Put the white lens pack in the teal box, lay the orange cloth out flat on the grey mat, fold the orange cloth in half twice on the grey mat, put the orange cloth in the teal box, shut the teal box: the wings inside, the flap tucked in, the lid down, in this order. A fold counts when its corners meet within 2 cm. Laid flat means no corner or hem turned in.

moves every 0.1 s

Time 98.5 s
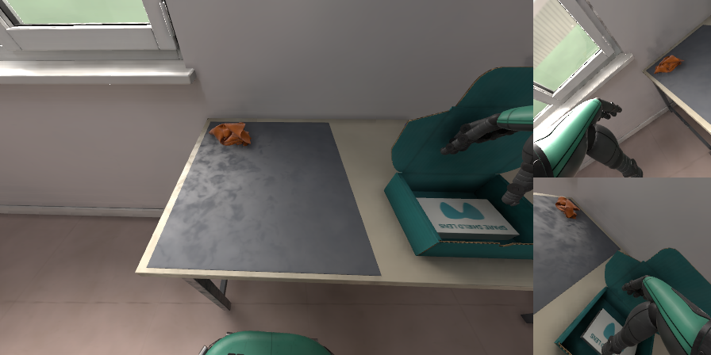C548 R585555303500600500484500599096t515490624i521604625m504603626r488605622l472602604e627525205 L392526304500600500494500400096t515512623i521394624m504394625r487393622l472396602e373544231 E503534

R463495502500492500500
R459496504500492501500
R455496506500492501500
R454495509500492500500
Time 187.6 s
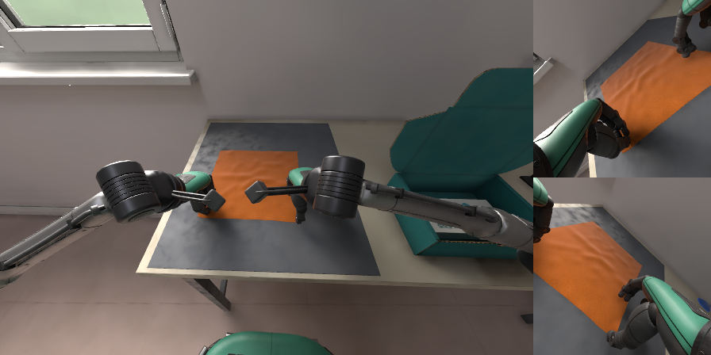C548 R516592312500600501494499600060t515508624i524584625m507583625r490540566l478539560e601560268 L463595311500600502486502401000t515463624i520452621m504454618r490460566l479461560e387571247 E503534

R498500510
hold
R500500500501500500500
hold
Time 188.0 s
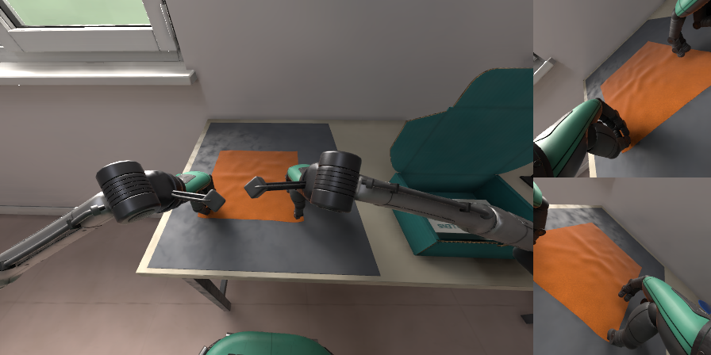C548 R516592314500600502494498600059t515510624i524584625m507584625r490540566l478539560e600560269 L463595311500600502486502401000t515463624i520452621m504454618r490460566l479461560e387571247 E503534

R500500500
R500500501
R500503501
R500507502
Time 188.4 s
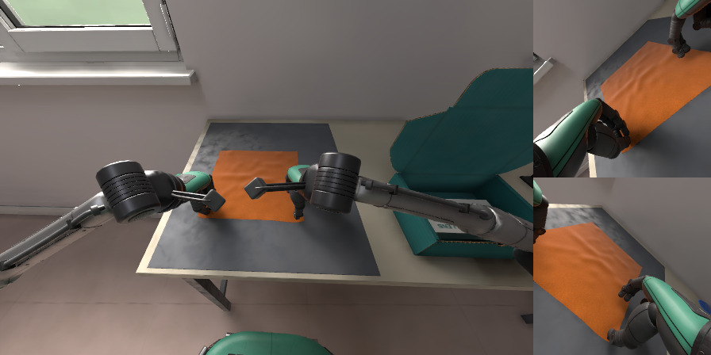C548 R516593314500600502494498600059t515510624i524584625m507584625r490540566l478539560e600561269 L463595311500600502486502401000t515463624i520452621m504454618r490460566l479461560e387571247 E503534

R501509502
R501508502500499501500
R500507501
hold
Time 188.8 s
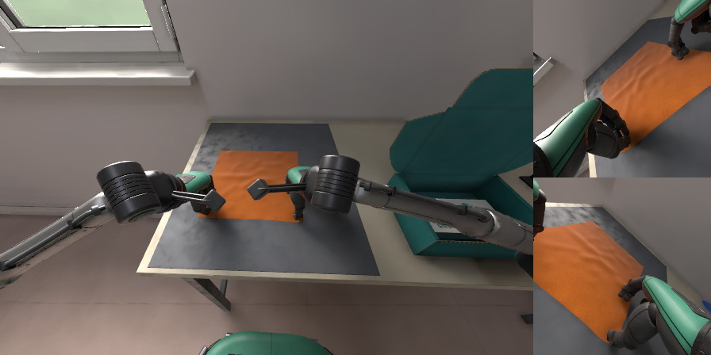C547 R516595315499600502493498600060t515508624i524584625m507584625r490540566l478539560e601561268 L463595312500600502486502401000t515463624i520452621m504454618r490460566l479461560e387571247 E503534

R500505500t500502501
R501504500t500503501
hold
R500504500
R500503500t500503500
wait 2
Rt500503500
hold
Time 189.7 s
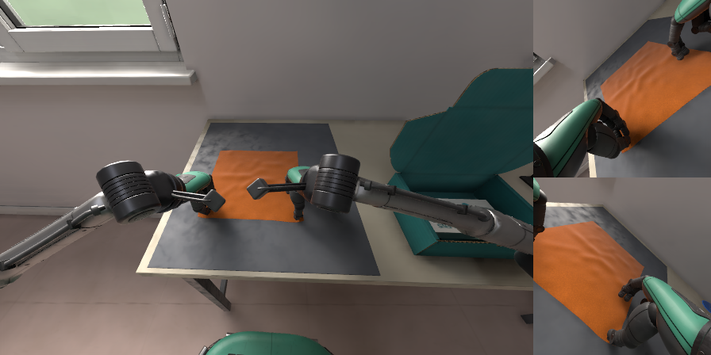C547 R516595315499600502493498600059t515509625i524584625m507584625r490540566l478539560e600561268 L463595312500600502486502401000t515463624i520452621m504454618r490460566l479461560e387571247 E503534

Rt500504500
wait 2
R501504501500500499500
R501503501499500499500t501504500
R500503501499500500500
hold
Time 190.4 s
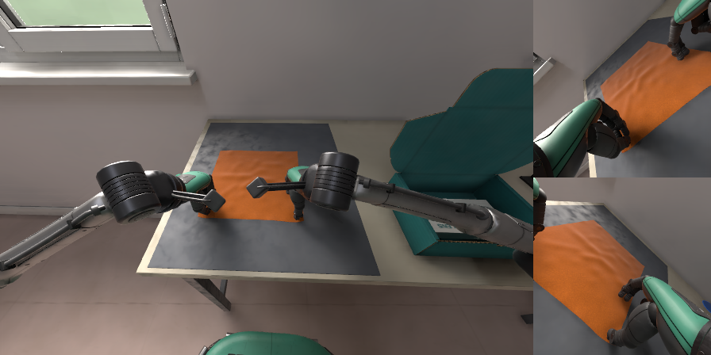C548 R516595315499600500493500600059t515510625i524584625m507584625r490540566l478539560e600561269 L463595312500600502486502401000t515463624i520452621m504454618r490460566l479461560e387571247 E503534

R501503500
R501504500
Rt500504499
Rm499500500
hold
Rt500504500
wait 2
Rt500507500i500495500m500495500
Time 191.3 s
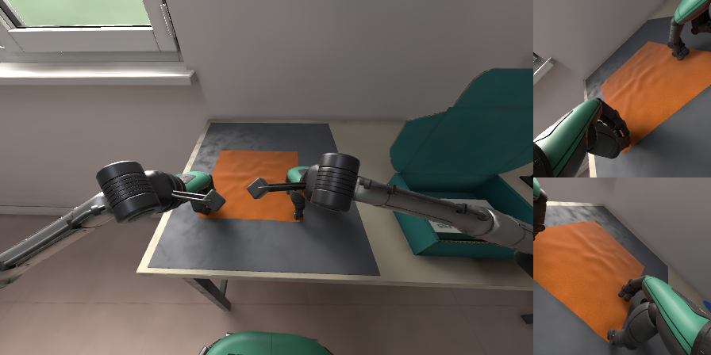C547 R516595315499600501492499600059t515510624i524584625m506584625r490540566l478539560e600561268 L463595312500600502486502401000t515463624i520452621m504454618r490460566l479461560e387571247 E503534

hold
Rt500501500i500495500
Ri500495500m500495500
Ri500495500
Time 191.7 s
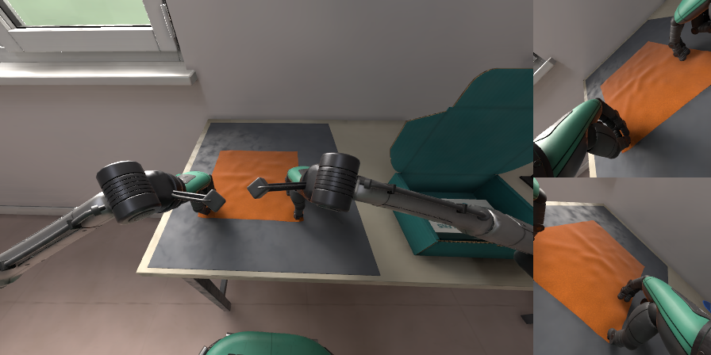C548 R516595315499600501493499600055t515510624i524578625m506582625r490540566l478539560e600561268 L463595312500600502486502401000t515463624i520452621m504454618r490460566l479461560e387571247 E503534

Ri500495500m500495500
Ri500495500
Ri500496500
Ri500496500m499500500
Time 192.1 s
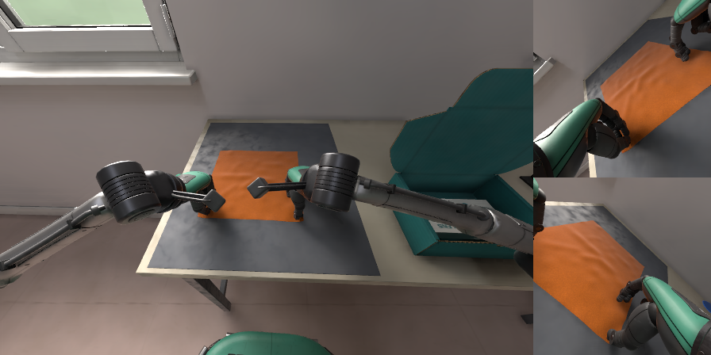C548 R516595315499600501493499600052t515509624i524572625m507581625r490540566l478539560e600561268 L463595311500600502486502401000t515463624i520452621m504454618r490460566l479461560e387571247 E503534

R500504499i500496500
Ri500496500
Ri500495500
hold
Ri500494500
Rt500512500i499494499m500495500r500500499l501500499
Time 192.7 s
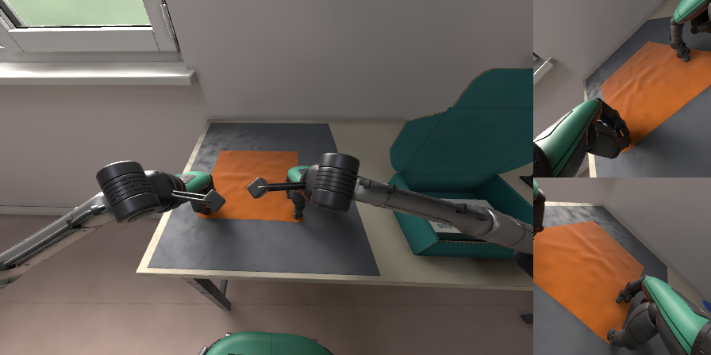C548 R516595315499600501493499600050t515509624i524568626m506581625r490540566l478539560e600561268 L463595311500600502486502401000t515463624i520452621m504454618r490460566l479461560e387571247 E503534

Rt501524497i499489497m500490498r500500497l501500497
R500505499t502532494i498484495m500485497
Rt503531493i498486495m500488496r500500497l501500497
Rt502525494i499490498m500490498r500500497l501500497
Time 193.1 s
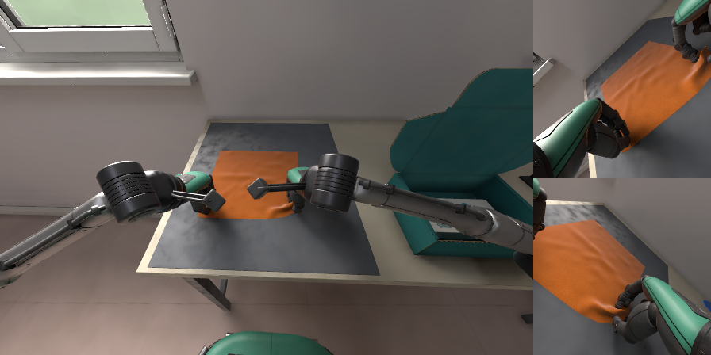C547 R516596315499600500493500600009t516536620i522554622m506567622r490540563l479539557e600562268 L463595312500600502486502401000t515463624i520452621m504454618r490460566l479461560e387571247 E503534

Rt501512497i499492499m500492499
Rt501510497i499492499m500493500r500500497l500500498
Rt501513495i499489497m500493499r500500497l500500498
Rt501515494i498488496m500494499l500500498
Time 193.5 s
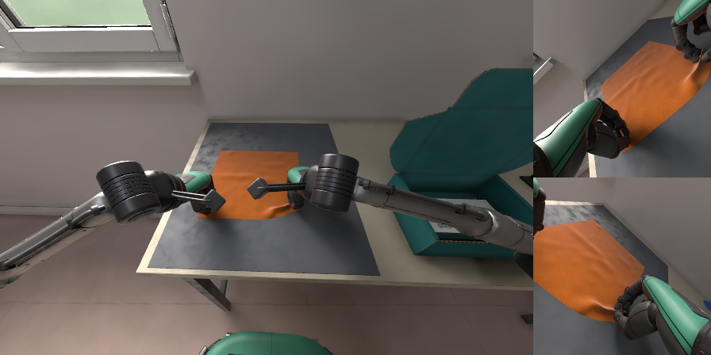C548 R516595315499600501493499600002t517538621i522552623m506558621r491540560l479539554e600561268 L463595312500600502486502401000t515463624i520453621m504454618r490460566l479461560e387571247 E503534

Rt501516494i498487496m500495499r500501497l500501498
Rt501518493i497486496m500495499
Rt502519493m500495499 L500499501500500500500t500507500i503485504m501484507
Rt502521492i497485495m500495499r499501499l500501499 L500495502t500515500i502484504m501478507
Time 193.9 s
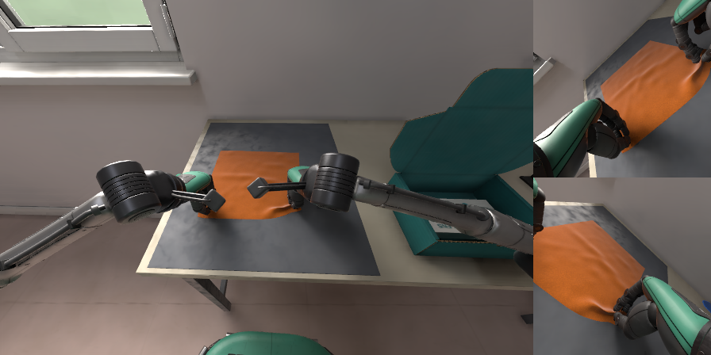C548 R516595315499600501493499600000t516537622i522550625m506554621r491541557l479540552e600561268 L463594312500600502486502401000t515464624i521451621m504451620r490460566l479461560e387571247 E503534

Rt502522491i497485494m500495499 L500493503t500520500i503479504m502478506
Rt502524490i497484493m500494498r499501499l500501499 L501495504t500518500i502479502m502479502
Rr500502499 L501498507499500500500t500515500i501480500m501483500
Rt502525490m499493497 L502501512498499500500i500486500m500488500
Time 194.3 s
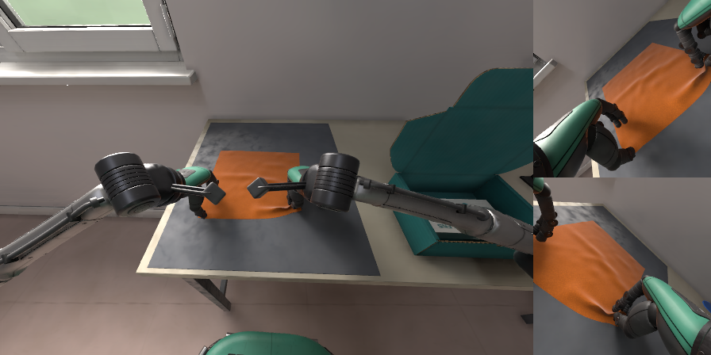C548 R516595315499600501493499600000t516537623i524549625m506553622r490542556l478541551e600561268 L464592313500600501486501401048t515486624i524423626m506422626r490460566l479461560e389571249 E503534

L502501512
L502501507t500501500i500498500
hold
hold
L500500500
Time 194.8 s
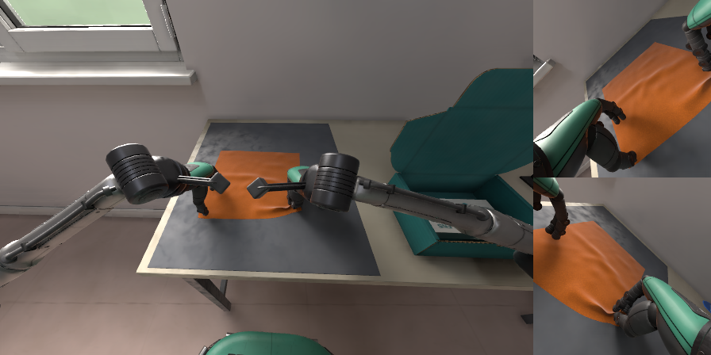C548 R516595315499600501493499600000t516538623i523549625m506553622r490543556l478541551e600561268 L464593317500600500487500401058t515490624i524417625m506417625r490460566l479461560e391573252 E503534

L500501500
L500503500
L500505500500501500500
L500506500
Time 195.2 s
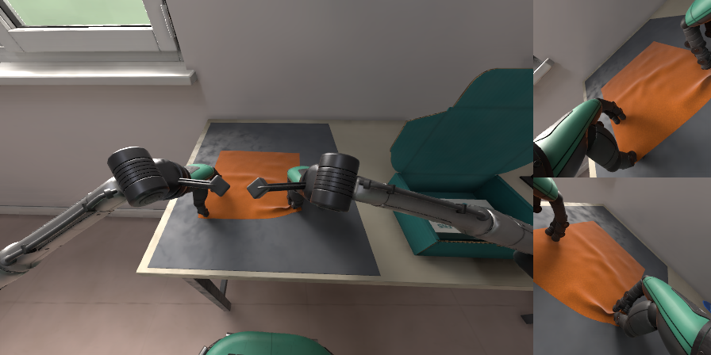C548 R516595315499600501493499600000t516538623i523549625m506553622r490543556l478541551e600561268 L464594316500600500486500401058t515490624i524417625m506417625r490460566l479461560e390573251 E503534

L500506500
L500505500
L500505500500500500500
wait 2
L500504500
Lm501499500
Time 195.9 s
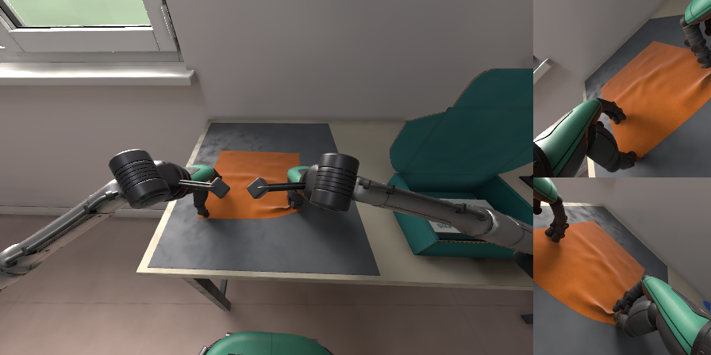C547 R516595315499600501493499600000t516538623i524549625m506553622r490543556l478541551e600561268 L464595316500600501486501401058t515490624i524416625m507416625r490460566l479461560e390573251 E503534

hold
Lt501500500
hold
Lt501500501
L500503500m500499501
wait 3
L500504501499500500500
Lt501501500
L500504500499500500500
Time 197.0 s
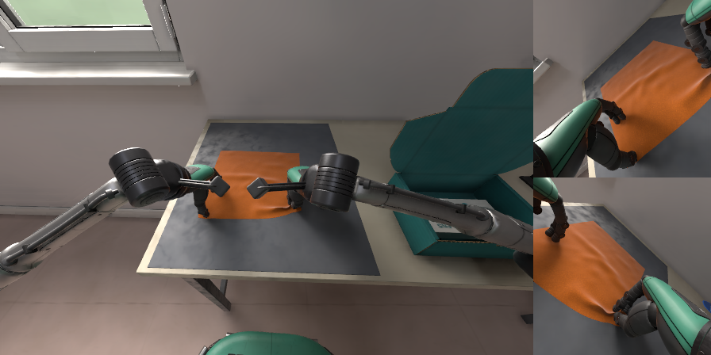C547 R516595315499600501493499600000t516538623i524549625m506553622r490543556l478541551e600561268 L464595317500600500486500401058t515490625i524416625m507417625r490460566l479461560e390573251 E503534

hold
hold
Lm499498500
hold
hold
Lt501501499
Lm500499501
hold
L500503500499500500500
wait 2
Lt499499500
L500504500500500500500
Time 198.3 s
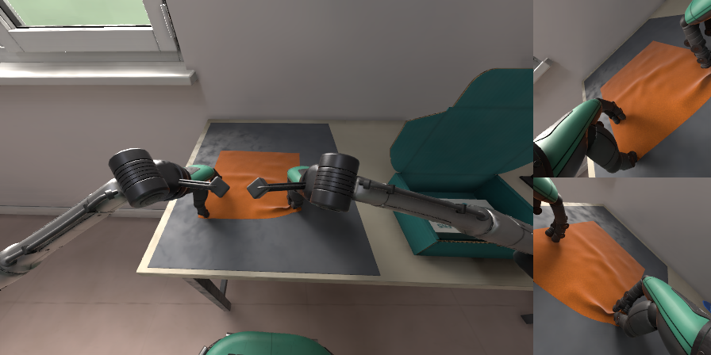C547 R516595315499600501493499600000t516538623i524549625m506553622r490543556l478541551e600561268 L464595317500600500485500401059t516490624i524416625m506417625r490460566l479461560e390573251 E503534

Lm500498501
Lt500500501i500501501
Lt500500501
Li500501500m500498501
Li500500499
hold
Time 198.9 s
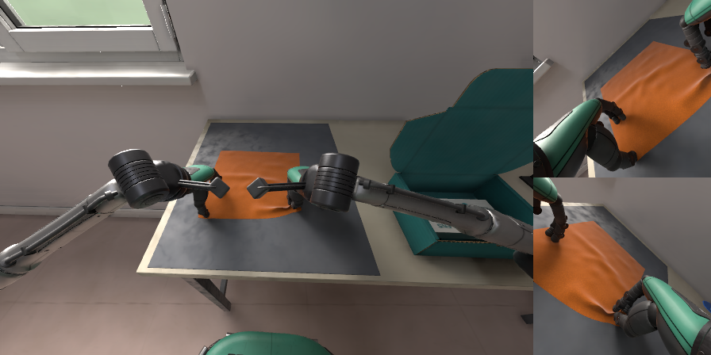C547 R516595315499600501493499600000t516538623i524549625m506553622r490543556l478541551e600561268 L464595317500600501485501401058t515490625i524417625m506417625r490460566l479461560e390573250 E503534

Li500499500
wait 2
Lt500496500i500505500m500504500
Lm500505500
Li500505500
Lt500495500i500505500m500505500
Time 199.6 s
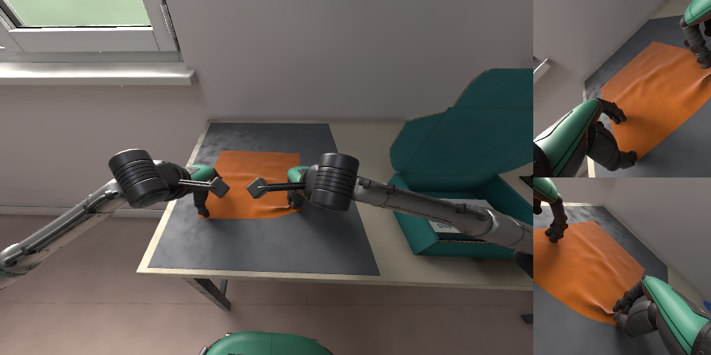C547 R516595315499600501493499600000t516538623i524549625m506553622r490543556l478541551e600561268 L464595317500600501485501401056t515490625i524421625m506417625r490460566l479461560e390573250 E503534

Li500505500m500501500
Li500505500
Lt500500499i500505500
Li500505500
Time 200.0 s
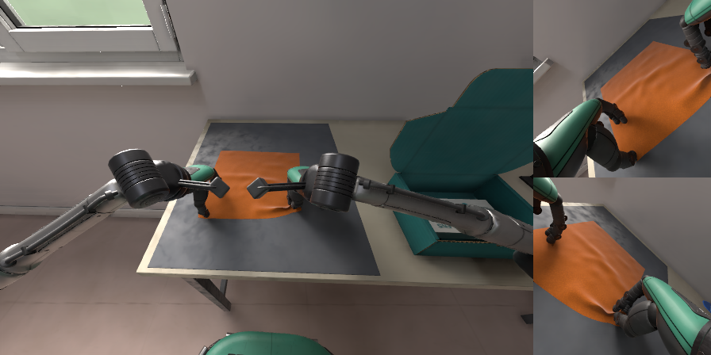C547 R516595315499600501493499600000t516538623i524549625m506553622r490543556l478541551e600561268 L464595317500600501485501401053t515490624i524426626m506417625r490460566l479461560e390573250 E503534

Li500505500m500501500
Lt500500501i500506500
Lt500500501i500506500m500499500
Lt500494500i500503499m500502499
Lt501483498i499508498m500508499r500499498l500500498
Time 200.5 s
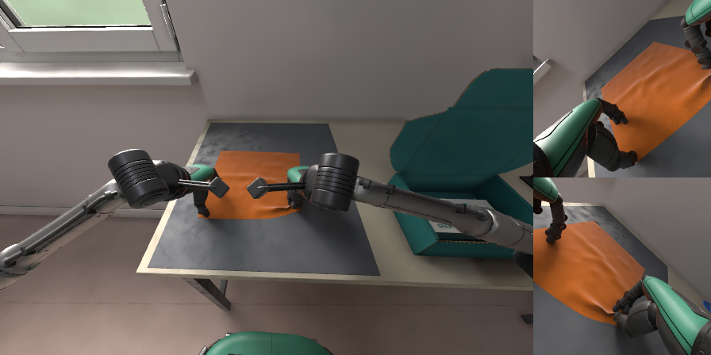C547 R516595315499600501493499600000t516538623i524549625m506553622r490543556l478541551e600561268 L464595317501600501486501401051t515489624i524427626m506419625r490460566l479461560e390573250 E503534

Lt501472495i498513496m500513497r500500497
Lt502468493i498516496m500513497l501500497
L500503502t502472493i499513497m500511497r500500497
Lt502484495i499510498m500509498r500500497l501499498
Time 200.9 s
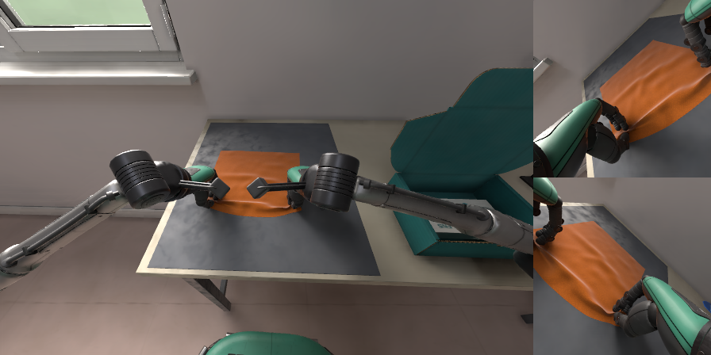C548 R516595315499600501493499600000t516538623i524549625m506553622r490543556l478541551e600561268 L464595316500600500486500401005t517458618i522443622m506434622r490460562l479461557e390573250 E503534

L500502500t501492498i499509498m500508499r500500497l500500498
Lt501492498i499510498m500507499r500500497l500500498
L500503499t501490497i499511498m500505500l500500498
L500504499t501489496i499512497m500505500r500499497l500499498
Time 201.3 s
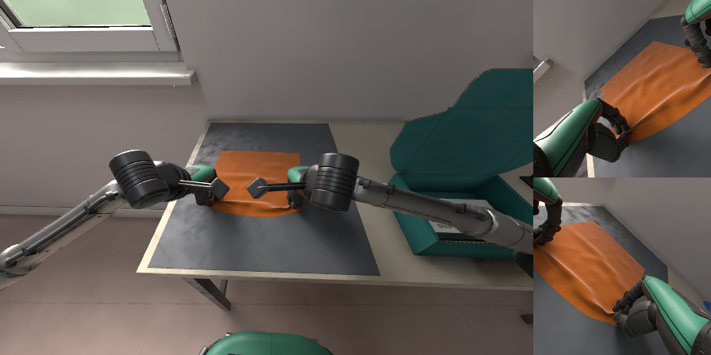C547 R516595315499600501493499600000t516538623i524549625m506553622r490543556l478541551e600561268 L464595317501600501486501401001t517459620i523444624m506442621r491460559l479460554e390573250 E503534

Lt501487495i498513496m500504500l500499498
Lt501485494i498514495m500505499l500499498
Lt501484494i498515495r499499499
Lt501483493m499504499r499499499l500499499
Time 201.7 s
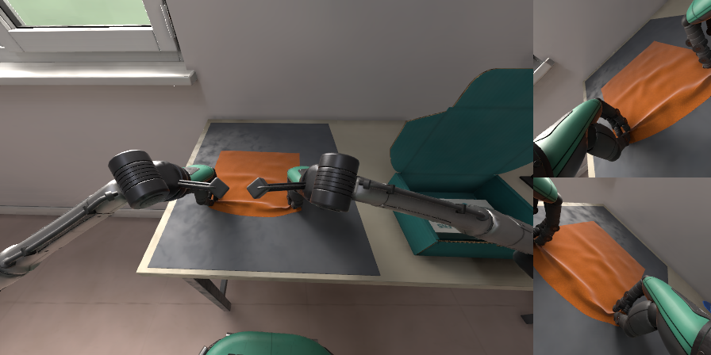C547 R516595315499600501493499600000t516538623i524549625m506553622r490543556l478541551e600561268 L464595317501600501486501401000t518459621i524446625m506447620r490459557l479459552e390573250 E503534

Lt501482493i497516495l500499499
Lm500503500r500499499
Lt501483493i495515495m500504499r500498499
Li495515494m500506498
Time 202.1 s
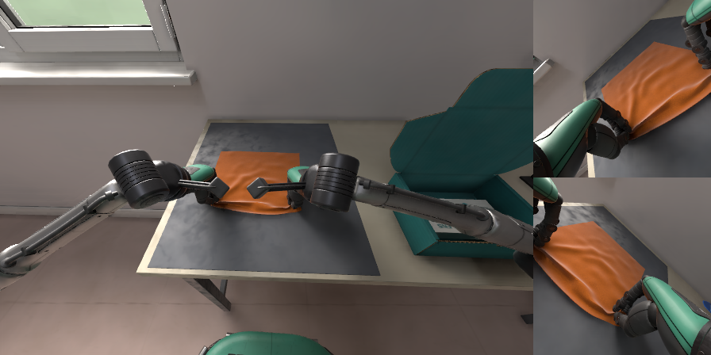C547 R516595315499600501493499600000t516538623i524549625m506553622r490543556l478541551e600561268 L464595317501600501486501401000t516457621i524448626m506447621r490457556l478458551e390573250 E503534

Lt502482492i495516494
Lm500506498
R501502500 L500504499t502481492i495516494
R501500500 L500502499t502481491m500507497
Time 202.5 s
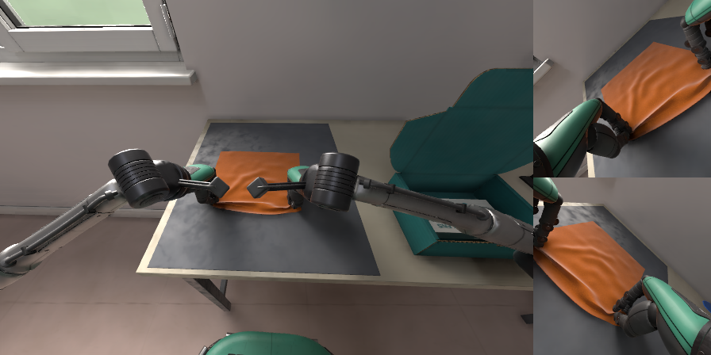C548 R516595315499600501493499600000t516538623i524549625m506553622r490543556l478541551e600561268 L464594317501600501485501401000t516457622i525450626m506448622r490457556l478458551e390573250 E503534

R500497500 L500498500t502480491i494516493
R499492500m500493497 L500494501m499508497
R499488501m500493497 L500489501
R499486502t503524489 L500485501t504480491i495515493
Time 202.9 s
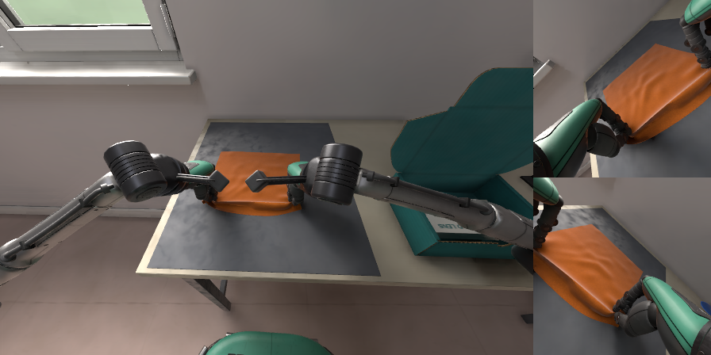C548 R516591315499600500493500600000t515539623i524549625m506552622r490543556l478541551e600560269 L464591317500600500486500401000t514456622i524452625m505448623r490457556l478458551e391573252 E503534

R500486502499499500500 L501485503500501500500t504480491m500508496
R500487503499498500500 L502486504499503500500
R500488505500498499500 L502487506499503500500i495515493
R500487508500498499500 L502488507500503500500
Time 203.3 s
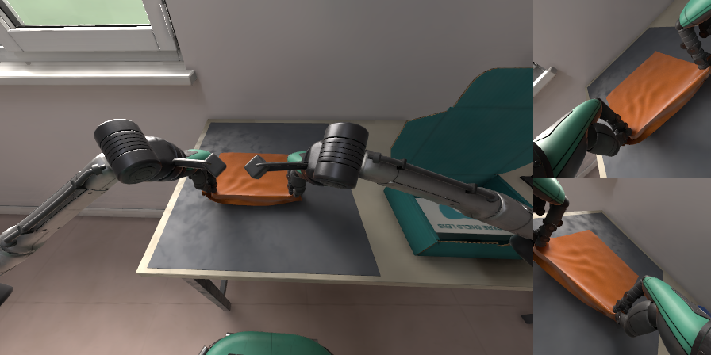C548 R516585317500600500490500600000t513540623i523548625m506552622r490543556l478541551e599558271 L465585319500600499482499402000t513455622i524452625m506450622r490457556l478458551e393572256 E503534

R500488508499497500500t505523490 L502489508500503500500t505480490m499507496
R500491507 L501490507499502500500
R501494506500499500500 L500492506i496510495
R501495505500499500500t505523490m499493497 L500495505500501501500
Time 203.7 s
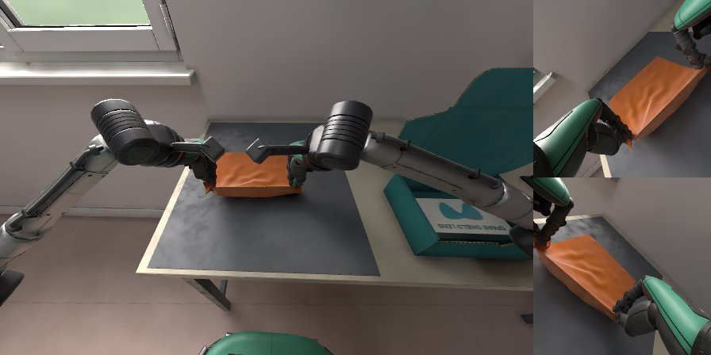C548 R516582320500600499487501599000t513540623i523548625m506552622r490543556l478541551e598556272 L466581322500600498479499402000t514452621i523456624m505451622r490457556l478458551e395571259 E503534

R501497503500499500500 L500497503
Lt504483492
hold
Rt505523489
Lm501507496
hold
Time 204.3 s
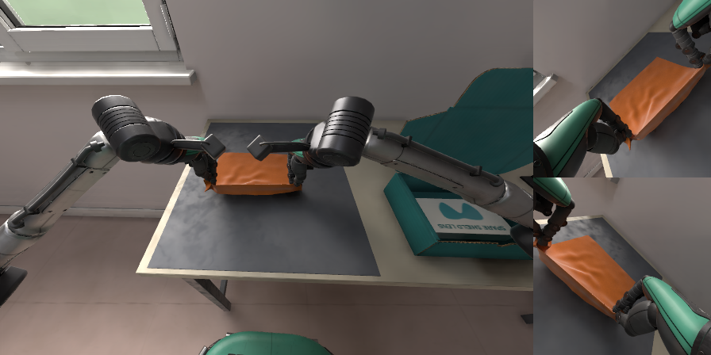C548 R516581321500600499487501599000t513540623i523548625m505552622r490543556l478541551e598556272 L466581323500600499479499402000t514451621i523455624m505450622r490457556l478458551e395571260 E503534

Lt504483491
Lm499508496
hold
R500499502 L500498501
R501497504 L500496504
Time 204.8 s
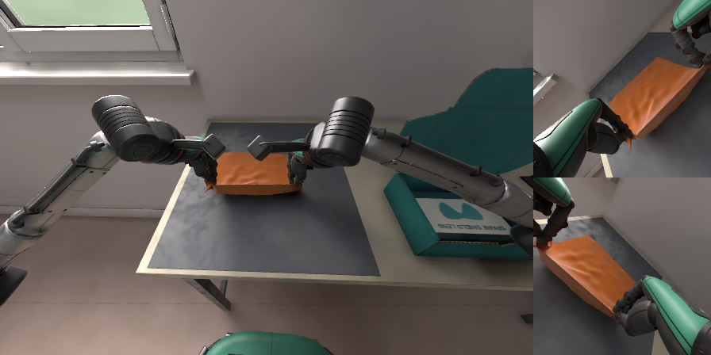C548 R516581321500600499487501599000t513540623i523548625m505552622r490543556l478541551e598556273 L466580323500600499479499402000t514451621i523455624m507450623r490457556l478458551e395571261 E503534

R501494507499500500500 L500495507499500500500
R501493510 L500494509
R501492514498500500500 L501493512499500500500
R502492516 L502493515498500500500
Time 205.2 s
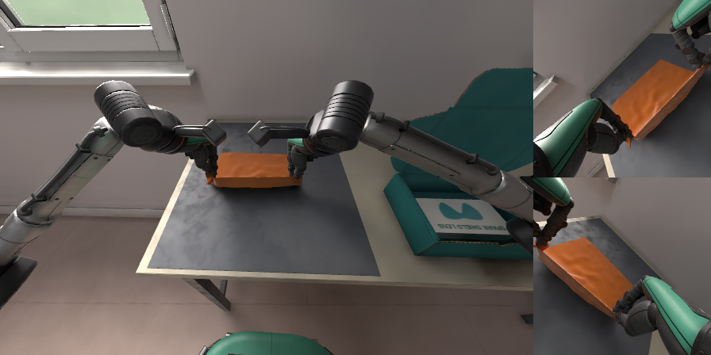C548 R516578325500600497487503599000t513540623i523548625m505552622r490543556l478541551e597555274 L466578327500600497479497402000t514451621i523455624m507450623r490457556l478458551e398570264 E503534

R502494517498499499500e496492506 L502494518
R501496517 L502495518499500500500
R501498517499500500500 L501498518
R501500517 L500502518
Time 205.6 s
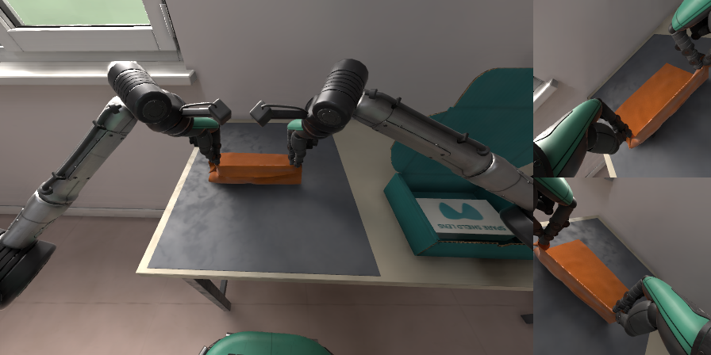C548 R517576333501600494486506599000t513540623i523548625m505552623r490543556l478541551e594552277 L467576335500600495479495402000t514451621i523455624m507450623r490457556l478458551e402569270 E503534

R501502518 L500504518
R501504519 L499505517
R501506518 L499505517
R500507517 L501505517
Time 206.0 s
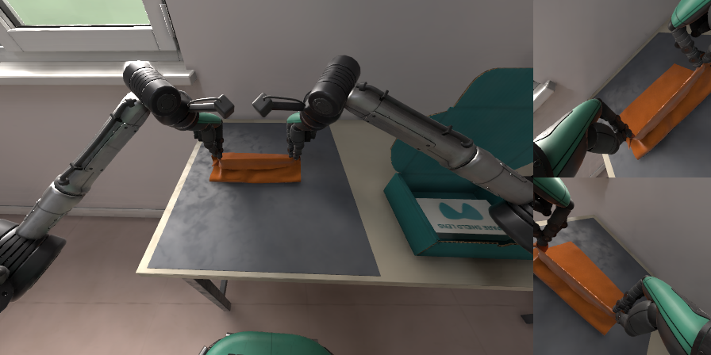C548 R517578341501600494486506599000t513540623i523548625m505552623r490543556l478541551e592552278 L467578342500600495479495402000t514451621i523455624m507450623r490457556l478458551e405569272 E503534

R500508516 L501507516
R501509515 L500510515
R501511514 L500511515
R500513514 L500512515
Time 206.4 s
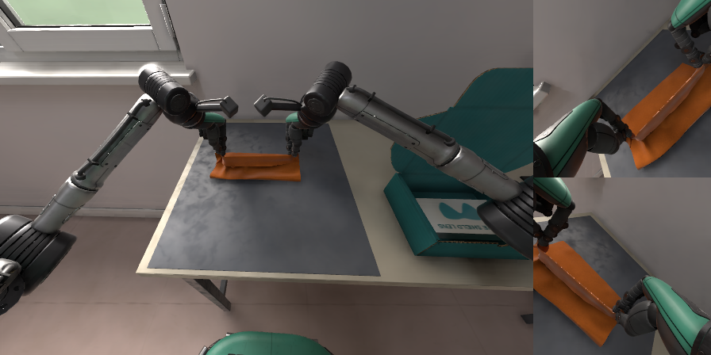C548 R517582348501600494486506599000t513540623i523548625m505552623r490543556l478541551e589553279 L467582349500600495479495402000t514451621i523455624m507450623r490457556l478458551e407570274 E503534

R500514512 L500513513
R501514510 L500514511
R501514509 L500513509
R502513508 L501512507
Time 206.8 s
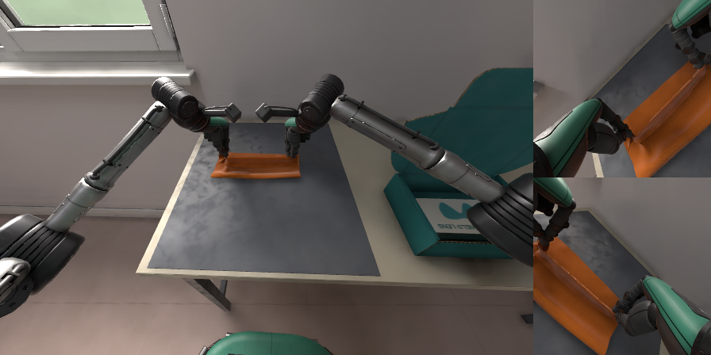C548 R517588353501600494486506599000t513540623i523548625m505552623r490543556l478541551e587555280 L467588355500600495479495402000t514451621i523455624m507450623r490457556l478458551e409571274 E503534

R502510506 L501510505
R501507503 L500508503
R500504501 L499505502
hold
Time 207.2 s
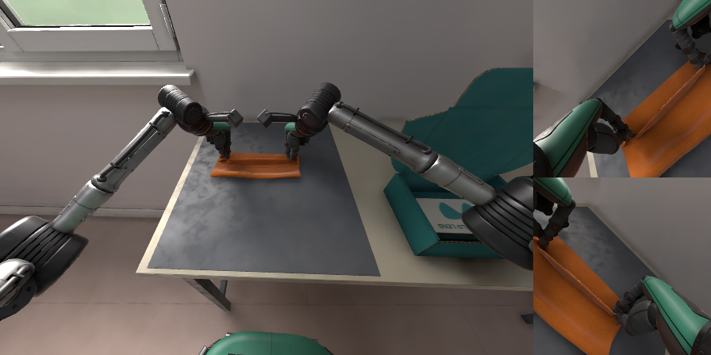C548 R517592355501600494486506599000t513540623i523548625m505552623r490543556l478541551e586557280 L467592356500600495479495402000t514451621i523455624m507450623r490457556l478458551e410572274 E503534

hold
Rl500501500
Rt505518492i497490495m500496498r500500501l500500501 Lt503488494i497506497m499505497r500501501l500501501
Rt503503498i501506501m501506501r500497503 Lt502504500i500494501m499494500r500501502l500500503
Rt502489501i501516501m501515502r500496506l501498505 Lt501520503i502482502m500486502r500504506l501502507
